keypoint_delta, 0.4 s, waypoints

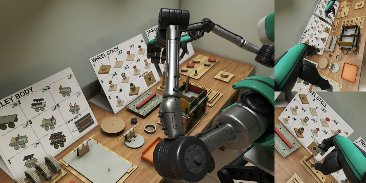R 207 604 1235, -12 99 -4, -95 -11 31, 25, tips 15 27 124, 24 67 125, 6 67 125, -10 40 66, -21 39 59. L 91 398 732, 0 100 0, 13 0 -99, 96, tips 15 12 123, 21 -106 124, 4 -106 125, -13 -107 122, -28 -104 102. Base. Camera 812, 0 55 83, 100 -1 0

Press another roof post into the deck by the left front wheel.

R482535565492500501500500499t500501500i500501500m500500500r500500500l501500499 L500500500500501499500501499 B501500500
